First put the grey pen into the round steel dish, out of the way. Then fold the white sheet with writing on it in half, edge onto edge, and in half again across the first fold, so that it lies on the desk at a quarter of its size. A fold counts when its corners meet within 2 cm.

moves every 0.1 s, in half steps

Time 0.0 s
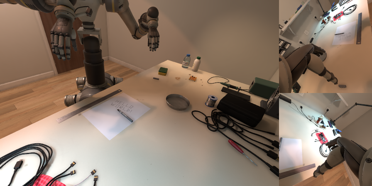C535 R441544370500600500511500401081t513490603i518589604m503590605r489590602l476588586e360500407 L522556458500600500489500599081t513510603i518411604m503411605r489410602l476412586e500552544

hold
R500506500 L500506500
R500522498502500500500e500510490 L500518500502500500500e504500509
R500540498e497524478 L500532500e505504513
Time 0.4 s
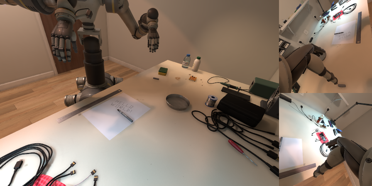C535 R441547370500600501511501401081t513490603i518589604m503590605r489590602l476588586e359501406 L522558458500600501489499599081t513510603i518411604m503411605r489410602l476412586e500552545

R501554496502500502500e498538470 L501546496502500502500e507500521
R501558496e498546470 L503562495507500503500e506496519
R500554500502500500500e498546470 L502568498511500502500e506502507
R500544502e495544468 L502564498513500501500e503514495
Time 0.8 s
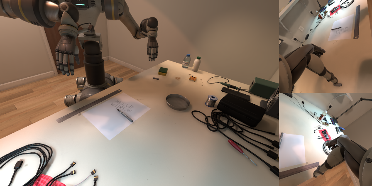C535 R441559370500600502511502401081t513490603i518589604m503590605r489590602l476588586e359510400 L523572458499600507489493599081t513510603i518411604m503411605r489410602l476412586e501552548

R500544498e497546466 L501564496515500501500e504518489
R500544498e499548465 L501562496515500501500e503518487
R500542500e501546465 L500562498515500501500e503516487
R500538502e501544465 L498560500515500501500e503514487
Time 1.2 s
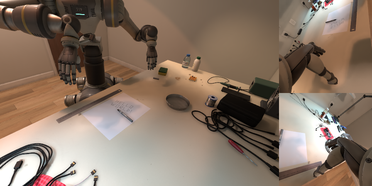C535 R441569370500600502511502401081t513490603i518589604m503590605r489590602l476588586e358520392 L523585457498598518489482598081t513510603i518411604m503411605r489410602l476412586e502556545

R500536502e503544465 L500558502515500503500e501514487
R500532502e503544465 L500558502515500503500e503512485
R500526502498500500500e505540464 L500554502515500501500e501512485
R500516500496500501500e504532462 L498538502510500500500e498510488
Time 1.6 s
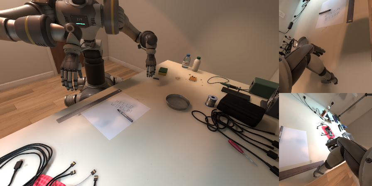C535 R441575370500600501511501401081t513490603i518589604m503590605r489590602l476588586e359530385 L523597458497596529490471595081t513510603i518411604m503411605r489410602l476412586e502558542

R500502502e503510477 L498518502
R498494502498500500500
hold
L500502502
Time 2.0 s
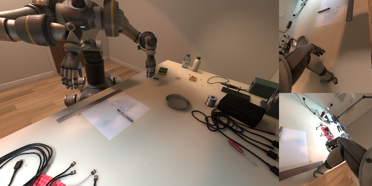C535 R441574370500600499511499401081t513490603i518589604m503590605r489590602l476588586e359530382 L523598459497596529489471595081t513510603i518411604m503411605r489410602l476412586e501559542

hold
hold
hold
Li501500500r500513501l500504502
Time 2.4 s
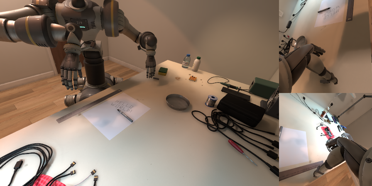C535 R441575370500600500511500401081t513490603i518589604m503590605r489590602l476588586e359531382 L523598458497596529489471595081t513510603i518411604m503411605r489410602l476412586e502559542

Li502500500m501500500r500537494l502524506
Lm502500500r502553471l505549493
Lr502542456l506550470
Lr502520461l504531460
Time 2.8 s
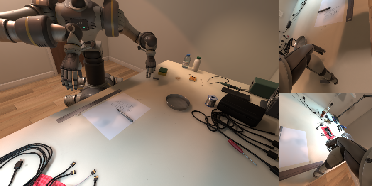C535 R441575370500600500511500401081t513490603i518589604m503590605r489590602l476588586e359531382 L523598458497596529489471595081t513510603i520411604m505411605r491466569l482466571e502559542

Ll501508470
Ll500500489
L500500498t500499500i500504501m500501500r500500497l500499496
L494498481498508502500t500496501i500507501m500504500
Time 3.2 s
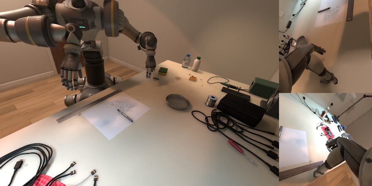C535 R441575370500600500511500401081t513490603i518589604m503590605r489590602l476588586e359531382 L522598458497596529490471595081t513510603i520413605m505411605r491466556l482468551e502559542

L487492458495518503500t500493501i500510501m500508500r500500499
L480486433493522504500t500490501i500510500m500510500
L472482414492522502500t500489501i500510500m500511500
L468482407492522502500t500489500i500511500m500511500
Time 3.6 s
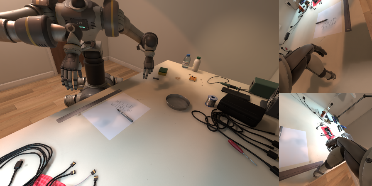C535 R441575370500600500511500401081t513490603i518589604m503590605r489590602l476588586e359531382 L517595442499597525506475597062t513499605i520426605m505423605r491466555l482467550e514561532

L468482407492522502500t500489500i500511500m500511500
L468482407493522504500t500490500i500511500m500511500
L467482405493522504500t500489500i500510500m500512500
L467484405491522504500t500489500i500505500m500510500
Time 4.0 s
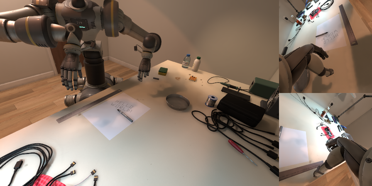C535 R441575370500600500511500401081t513490603i518589604m503590605r489590602l476588586e359531382 L511591421501598520523481595036t513486605i520439606m505437605r491466555l482467550e532560512

L467486405491522504500i500504500m500505500
L467486405491522504500t500497500m500503500
L468488407491522504500
L474492426492518502500t500495499i500503499m500504499r500500499l501500499
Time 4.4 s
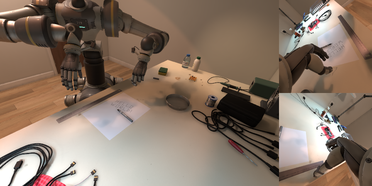C535 R441575370500600500511500401081t513490603i518589604m503590605r489590602l476588586e359531382 L504589401502599514539487591027t513481605i520442605m505441605r491466555l482467550e545547489

L483496450494512501500t500499500i501500500m500501500r500499500l501500500
L489498466497508503500i500499500r500500501e514452458
L491498469497506503500r500500501e506486468
L491498469496506501500e499522474
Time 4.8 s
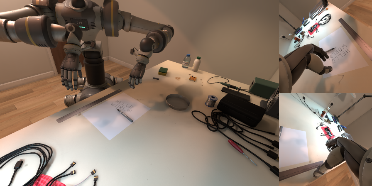C535 R441575370500600500511500401081t513490603i518589604m503590605r489590602l476588586e359531382 L502588394502599511544489589025t513480605i520441605m505442605r492466556l482467550e549536479

L489500466496508501500e488560474
L482498445495512503500e472602453
L473500422493518504500e458614425
L468512407492522502500
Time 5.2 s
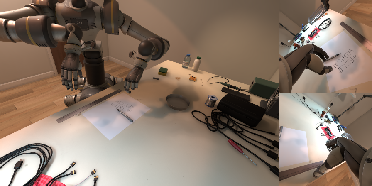C535 R441575370500600500511500401081t513490603i518589604m503590605r489590602l476588586e359531382 L497588380501600507554494584026t513480605i520441605m505442605r492466556l482467550e543555468

L468520407492524502500
L475530430492522502500
L485540456492520502500
L493532479494514501500
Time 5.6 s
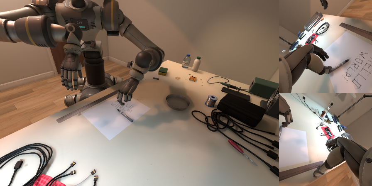C535 R441575370500600500511500401081t513490603i518589604m503590605r489590602l476588586e359531382 L492596367500600502566498575026t513480605i520441605m505442605r492466556l482467550e535566454

R502500500 L496512493496506501500
hold
L500500502
hold
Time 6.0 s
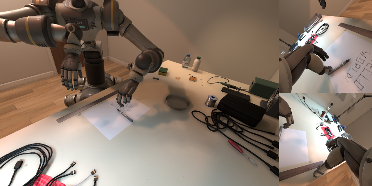C535 R441575370500600500511500401081t513490603i518589604m503590605r489590602l476588586e359531382 L492596366500600501567499574026t513480605i520441605m505442605r492466556l482467550e534567453

hold
L500516502500502500500
L501536504
L498554502500502500500
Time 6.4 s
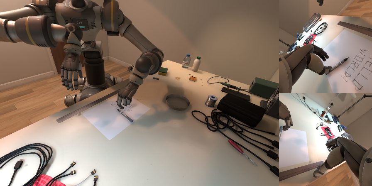C535 R442575370500600500511500401081t513490603i518589604m503590605r489590602l476588586e359531382 L492601367500600501568499573026t513480605i520441605m505442605r492466556l482467550e534568454

L498562502498504500500
L500556502
L500546500
L500534500
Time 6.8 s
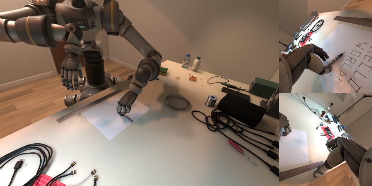C535 R442575370500600500511500401081t513490603i518589604m503590605r489590602l476588586e359531382 L492612367500600500569500572026t513480605i520441605m505442605r492466556l482467550e532572456

L500526500
L500512500
L500504500
hold
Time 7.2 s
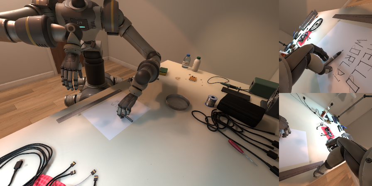C535 R441575370500600500511500401081t513490603i518589604m503590605r489590602l476588586e359531382 L492615367500600500569500572025t513480605i520441605m505442605r492466556l482467550e531573457

hold
L500502500
L500504500
hold
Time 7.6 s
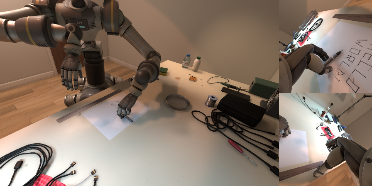C535 R441575370500600500511500401081t513490603i518589604m503590605r489590602l476588586e359531382 L492615367500600500569500572025t513480605i520441605m505442605r492466556l482467550e531573457

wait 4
L500502500
L500498500t500497500i500502500m500502500
Lt500494500i500505500m500505500
hold
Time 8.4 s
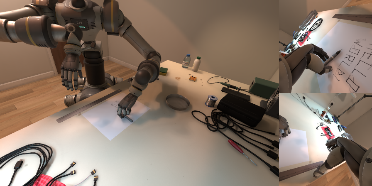C535 R441575370500600500511500401081t513490603i518589604m503590605r489590602l476588586e359531382 L492615367500600500569500572021t513477605i520443605m505444605r492466556l482467550e531573457

Lt500495500i500505500m500505500
Lt500495500i500505500m500505500
Lt500495500i500505500m500505500
Lt500495500i500505500m500505500
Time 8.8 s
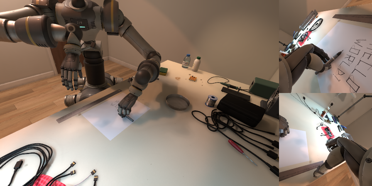C535 R441575370500600500511500401081t513490603i518589604m503590605r489590602l476588586e359531382 L492615367500600500569500572009t513472605i520449606m505450606r492466556l482467550e531573457

Lt500498500i500506500m500506500
Lt500496499i500502499m500502499
Lt500491497i499503499m500503498r500500498l500500498
Lt501489496
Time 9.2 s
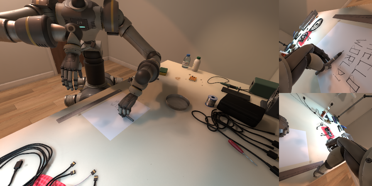C535 R441575370500600500511500401081t513490603i518589604m503590605r489590602l476588586e359531382 L492614367500600500569500572007t513471605i520451606m505452606r492466556l482467550e531573457

Lt501489496i499504498m500504498r500500497
Lt501490497i500505498m500505498l501500498
Lr500500498
hold
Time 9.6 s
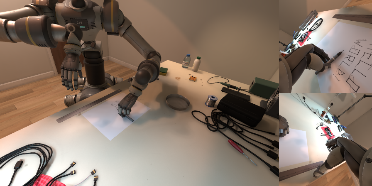C535 R441575370500600500511500401081t513490603i518589604m503590605r489590602l476588586e359531382 L492615367500600500569500572006t513470605i520451605m506451605r492466553l483467547e531573457

L500498500m499505498r500500498l500500498
L500486500
L500472500
L507458503r500499498l500499499
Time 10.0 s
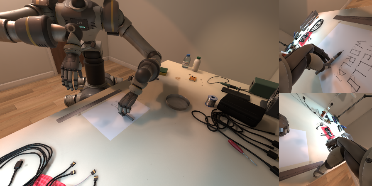C535 R442575370500600500511500401081t513490603i518589604m503590605r489590602l476588586e359531382 L492612367500600500569500572006t513470605i521451605m505452605r492467551l482467546e532572456

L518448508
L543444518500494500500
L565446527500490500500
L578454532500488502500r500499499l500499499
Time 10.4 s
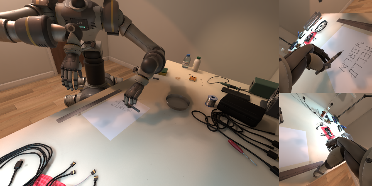C535 R441575370500600500511500401081t513490603i518589604m503590605r489590602l476588586e359531382 L501600370500600500567500575006t513470605i521451605m505452605r492466549l482466545e538564461

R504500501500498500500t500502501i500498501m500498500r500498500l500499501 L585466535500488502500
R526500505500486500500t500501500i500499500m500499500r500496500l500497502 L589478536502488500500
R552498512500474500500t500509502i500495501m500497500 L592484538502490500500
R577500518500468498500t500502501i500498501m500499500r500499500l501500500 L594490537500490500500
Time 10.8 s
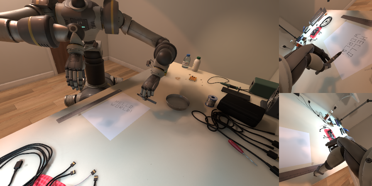C535 R447575371500600500521500402081t513492604i518587605m503588605r490586602l476585587e363530381 L520594378499600500560500580002t513467604i520453605m505453605r492465549l482465544e545552472

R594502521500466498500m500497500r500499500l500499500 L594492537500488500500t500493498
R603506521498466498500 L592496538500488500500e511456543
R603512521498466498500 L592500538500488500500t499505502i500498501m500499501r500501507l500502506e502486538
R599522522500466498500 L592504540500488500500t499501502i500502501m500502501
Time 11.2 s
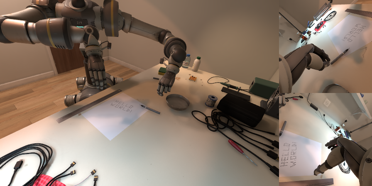C535 R468576376500600499545499411080t513493604i518586605m503586605r490586602l476584587e378531382 L540593386499600500553501585000t513463603i520454604m505455604r492465550l482466545e547543482

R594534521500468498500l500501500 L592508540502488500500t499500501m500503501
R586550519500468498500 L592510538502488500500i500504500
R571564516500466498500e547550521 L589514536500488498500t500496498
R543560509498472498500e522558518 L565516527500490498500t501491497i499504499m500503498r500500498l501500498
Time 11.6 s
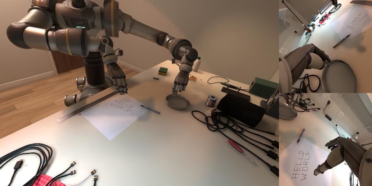C535 R487586380501600499565499424080t513493604i518585605m503585605r490586602l476586587e392537385 L559595395499600499545501589000t512465604i520456605m505457606r492466555l482467550e545548487

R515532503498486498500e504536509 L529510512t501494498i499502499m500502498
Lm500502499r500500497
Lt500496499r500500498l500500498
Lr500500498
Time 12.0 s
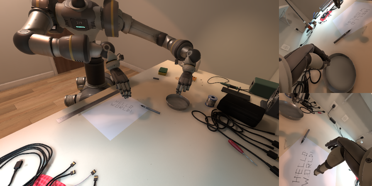C535 R489590380502600498570497429080t513493604i518585605m503585605r490586602l476585587e392542386 L563597396500600500543500590000t513463604i520456605m505457605r492466553l482467548e545549487

R500500500 L495500497i500501499m500502499
L477500489500502500500t500501500i500497500m500497500r499500500l500500501
L455500481500504500500t500510500i501490501m500490500r500500502
L435500471500504500500t500516500i501488500m500488500r500501503l500500503
